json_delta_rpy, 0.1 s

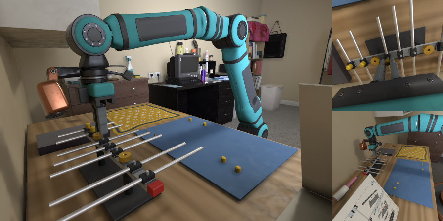R 879 -205 137, 0 0 -100, 19 98 0, 14. Base. Camera 1112 200 303, -75 -60 -27, -62 79 -3

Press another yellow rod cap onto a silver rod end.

{"arm": {"position": {"x": 0.1, "y": 0.0, "z": -0.5}, "grip": 0.00}}
